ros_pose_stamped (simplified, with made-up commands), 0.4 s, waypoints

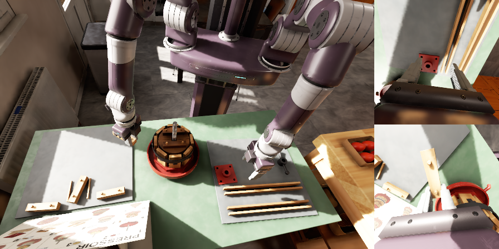R 404 -289 131, 1 -1 -100, -96 27 -1, 24. L 400 185 131, 0 0 -100, 94 33 0, 70. Base. Camera 744 -41 760, -60 -6 -80, -22 97 9
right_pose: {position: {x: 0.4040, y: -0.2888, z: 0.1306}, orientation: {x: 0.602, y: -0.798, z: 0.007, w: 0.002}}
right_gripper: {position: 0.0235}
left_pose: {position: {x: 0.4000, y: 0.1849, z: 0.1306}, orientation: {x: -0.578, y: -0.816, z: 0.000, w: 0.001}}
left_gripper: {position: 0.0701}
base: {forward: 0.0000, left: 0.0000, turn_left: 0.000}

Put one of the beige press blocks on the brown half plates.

right_pose: {position: {x: 0.4086, y: -0.2233, z: 0.1841}, orientation: {x: 0.400, y: -0.916, z: 0.000, w: 0.001}}
right_gripper: {position: 0.0000}
left_pose: {position: {x: 0.3998, y: 0.1850, z: 0.1309}, orientation: {x: -0.578, y: -0.816, z: 0.000, w: 0.001}}
